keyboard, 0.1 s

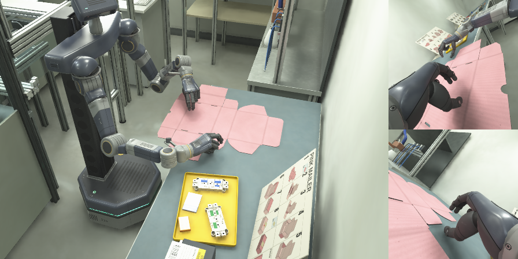R 93 1066 1164, 67 65 36, 57 -76 31, 42, tips 15 18 124, 24 75 125, 6 75 125, -10 40 66, -21 39 60. L -22 1061 1447, 10 93 -36, -25 37 89, 42, tips 15 -18 124, 24 -75 125, 6 -75 126, -10 -40 66, -22 -39 60. Base. Camera 1954, 0 64 77, 100 0 0

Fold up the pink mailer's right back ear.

B 1 0 0.0
